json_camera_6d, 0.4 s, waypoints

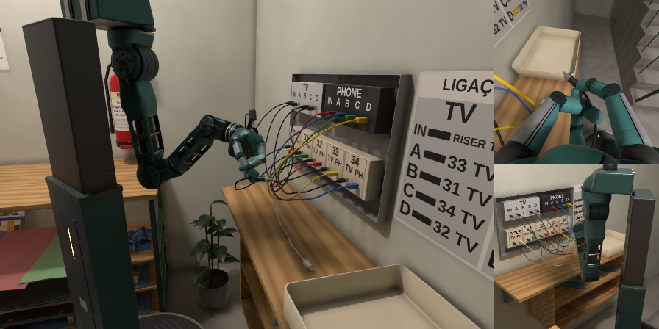R 25 25 701, 27 70 -67, -92 38 3, 14, tips 0 30 106, 7 4 150, -7 4 150. Base. Camera 493, 1 -95 -30
{"arm": {"position": [0.025, 0.025, 0.701], "rotation": [-0.271, -0.609, -0.746, -0.925, 0.379, 0.027], "gripper": 0.014, "thumb": [0.000, 0.030, 0.106], "index": [0.007, 0.004, 0.150], "middle": [-0.007, 0.004, 0.150]}, "base": [0.000, 0.000, 0.000]}

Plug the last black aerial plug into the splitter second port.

{"arm": {"position": [0.036, -0.071, 0.766], "rotation": [-0.232, -0.697, -0.678, -0.944, 0.329, -0.016], "gripper": 0.000, "thumb": [0.000, 0.029, 0.105], "index": [0.000, 0.000, 0.146], "middle": [0.001, 0.000, 0.145]}, "base": [0.000, 0.000, 0.000]}
